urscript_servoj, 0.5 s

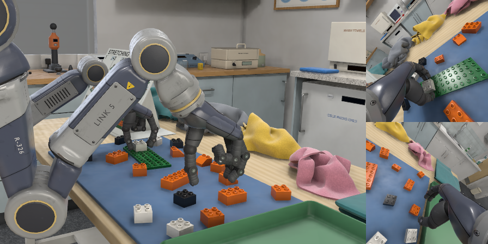R joints -15 20 35 124 -3 -104 -16, 431 -279 98, 0 0 -100, 99 -14 0, 52, tips 15 13 124, 24 80 125, 6 80 125, -10 40 66, -21 40 60. L joints 6 14 -14 109 -4 -84 11, 498 164 36, 5 0 -100, -100 -5 -5, 41, tips 15 -19 124, 25 -74 125, 7 -75 126, -10 -40 65, -21 -39 59. Torso joints 534. Base. Camera 44 -829 338, 50 84 -22, 86 -51 2
servoj([-0.2532, 0.3497, 0.6047, 2.1581, -0.0459, -1.8098, -0.2774]) # right
rq_move(117) # right
set_thumb([0.015, 0.013, 0.124]) # right
set_index([0.024, 0.080, 0.125]) # right
set_middle([0.006, 0.080, 0.125]) # right
set_ring([-0.010, 0.040, 0.066]) # right
set_little([-0.021, 0.040, 0.060]) # right
servoj([0.0962, 0.2526, -0.2496, 1.8999, -0.0711, -1.4609, 0.1973]) # left
rq_move(147) # left
set_thumb([0.015, -0.019, 0.124]) # left
set_index([0.025, -0.074, 0.125]) # left
set_middle([0.007, -0.075, 0.126]) # left
set_ring([-0.010, -0.040, 0.065]) # left
set_little([-0.021, -0.039, 0.059]) # left
set_torso([0.534])
set_base([0.000, 0.000, 0.0000])

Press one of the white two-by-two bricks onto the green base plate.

rq_move(116) # right
set_middle([0.006, 0.079, 0.125]) # right
set_little([-0.021, 0.039, 0.060]) # right
servoj([0.0967, 0.2714, -0.2488, 1.9123, -0.0652, -1.4967, 0.1842]) # left
rq_move(142) # left
set_thumb([0.015, -0.017, 0.125]) # left
set_index([0.025, -0.075, 0.126]) # left
set_middle([0.007, -0.076, 0.125]) # left
set_ring([-0.010, -0.040, 0.066]) # left
set_little([-0.021, -0.039, 0.060]) # left
set_base([0.000, 0.000, 0.0002])
